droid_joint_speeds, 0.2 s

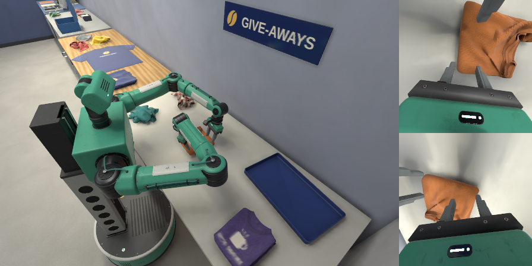R joints 98 18 -95 118 -99 84 -24, 462 26 77, 23 5 -97, -79 -58 -22, 50. L joints 96 20 -98 83 109 -91 -105, 593 55 70, -25 0 -97, -22 97 6, 50. Torso joints 508. Base. Camera 270 -779 950, 21 70 -69, 96 -29 0

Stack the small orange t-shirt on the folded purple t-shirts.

[-0.09, 0.00, 0.07, 0.01, -0.08, 0.10, 1.46, 0.55, 0.00, -0.05, -0.03, -0.05, 0.00, -0.06, 0.01, 0.54, 0.000, 0.000, 0.000, 0.00]
